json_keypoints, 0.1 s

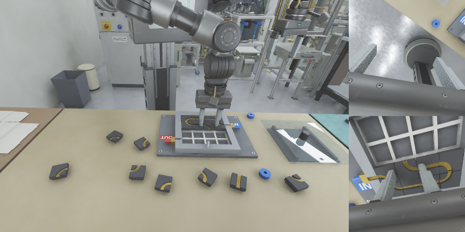R 538 12 894, 0 0 -100, -33 -94 0, 45. L 460 339 1091, 0 0 -100, 0 -100 0, 110. Base. Camera 961 -277 1265, -77 28 -57, 33 94 2
{"right": {"points": [538.1, 11.6, 1014.3, 548.8, 42.5, 894.4, 527.1, -18.8, 894.3]}, "left": {"points": [460.2, 339.2, 1210.8, 460.2, 274.1, 1090.9, 460.2, 404.1, 1090.8]}, "base": [0.0, 0.0, 0.000]}

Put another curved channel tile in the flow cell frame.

{"right": {"points": [538.3, 11.8, 1017.1, 550.3, 46.5, 897.2, 526.0, -22.4, 897.1]}}
